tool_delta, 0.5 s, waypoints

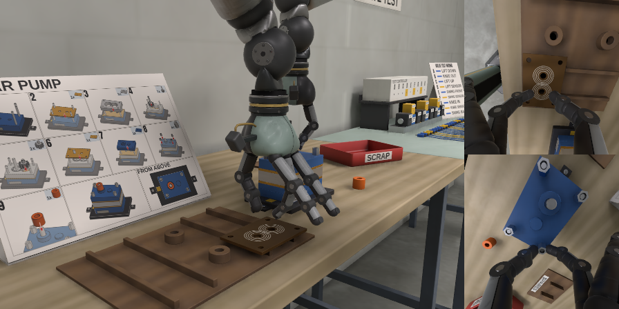R 135 173 923, 0 100 0, -100 0 8, 10, tips 0 -14 145, 23 105 127, 0 14 146, -23 101 131. L 54 220 629, -1 100 0, -74 0 67, 23, tips 0 21 145, 23 -103 129, 0 -20 146, -23 -103 129. Base. Camera 287, 0 21 98, 100 1 0

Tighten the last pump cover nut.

R500499500499500475504t500498499i500500500m500503500r500501500 L500500500500500500499t500500500i500500500m500500500r500499500 B500500500
